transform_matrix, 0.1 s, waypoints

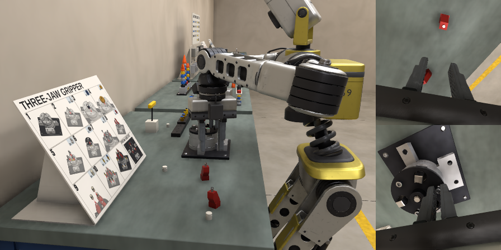R 308 -12 952, 0 0 -100, -99 16 0, 9. L 296 300 980, 0 0 -100, -95 -30 0, 36. Base. Camera 242 1135 1257, 13 -96 -26, -99 -13 0
right matrix: -0.157 -0.988 0.000 0.308 -0.988 0.157 -0.001 -0.012 0.001 0.000 -1.000 0.952; gripper: 0.009
left matrix: 0.301 -0.953 0.000 0.296 -0.953 -0.301 -0.003 0.300 0.003 0.001 -1.000 0.980; gripper: 0.036
base: 0.000 0.000 0.000

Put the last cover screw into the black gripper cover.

right matrix: -0.168 -0.986 -0.002 0.307 -0.986 0.168 0.004 -0.012 -0.004 0.002 -1.000 0.947; gripper: 0.000
left matrix: 0.293 -0.956 -0.005 0.296 -0.956 -0.293 0.001 0.300 -0.002 0.005 -1.000 0.980
